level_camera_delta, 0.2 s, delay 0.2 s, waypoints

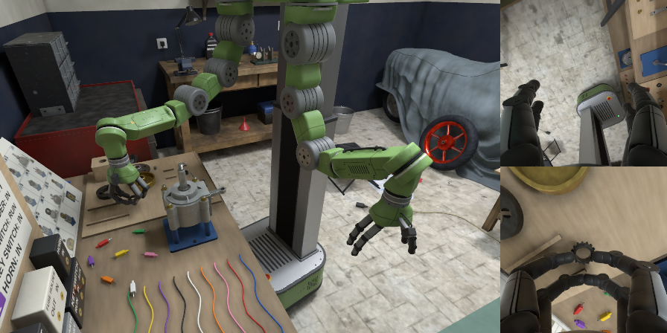R -408 604 762, 0 100 -1, 99 -1 -11, 22, tips 18 -19 131, 18 19 131, -18 6 130, -18 -6 130. L 340 575 535, 0 100 0, -100 0 -3, 126, tips 18 74 147, 18 -74 147, -18 -74 147, -18 74 147. Base. Camera 645, 0 52 85, 100 1 0

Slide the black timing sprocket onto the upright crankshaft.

R527454488501500500486t500511493i500482490m500486490r500515490 L500500500501500500500 B500500500
